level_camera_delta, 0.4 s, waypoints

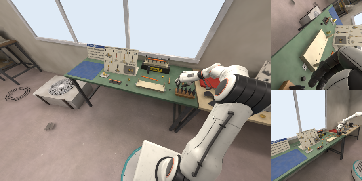R 426 608 605, 10 93 34, -96 -1 29, 13, tips 21 49 176, 34 84 178, 9 84 178, -14 57 94, -30 56 84. Base. Head 20 48. Camera 718, 0 75 67, 100 0 0

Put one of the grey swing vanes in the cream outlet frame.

R498533500500500500499t500500500m500500500r500500500l501500500 B500500500 E499500
